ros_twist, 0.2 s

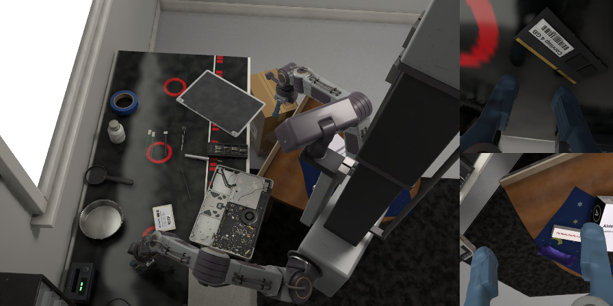R 410 -328 204, 0 0 -100, 0 -100 0, 72. L 519 385 24, 38 13 -92, -33 95 -1, 30. Base. Camera 27 641 1491, 28 -45 -85, -82 -58 4

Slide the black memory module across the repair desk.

right_twist: {linear: {x: 0.000, y: 0.000, z: 0.000}, angular: {x: 0.00, y: 0.00, z: 0.00}}
right_gripper: {position: 0.072}
left_twist: {linear: {x: 0.004, y: 0.004, z: -0.025}, angular: {x: 0.00, y: 0.00, z: 0.00}}
left_gripper: {position: 0.030}
cmd_vel: {linear: {x: 0.000, y: 0.000}, angular: {z: 0.00}}
